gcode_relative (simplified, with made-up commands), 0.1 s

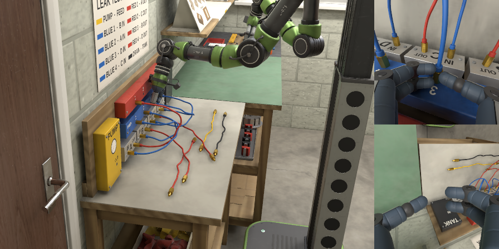R 329 -379 1144, 23 38 -90, -16 92 35, 25, tips 0 -22 130, 12 20 131, -12 20 130. L 647 106 986, 24 -25 -94, 0 97 -26, 5, tips 0 12 127, 12 -10 130, -12 -10 129. Base. Camera 191 1701 1614, 18 -90 -40, -98 -20 2

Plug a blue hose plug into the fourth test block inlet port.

T1 G91 G1 X0.0 Y0.0 Z0.0 A0.0 B0.0 C0.0 S24.8
T2 G91 G1 X0.0 Y0.0 Z0.0 A0.0 B0.0 C0.0 S9.1
T2 M100 (thumb) 0.0 1.6 0.0
T2 M100 (index) 0.0 -1.6 0.0
T2 M100 (middle) 0.0 -1.5 0.0
M100 (base) 0.3 0.1 0.0
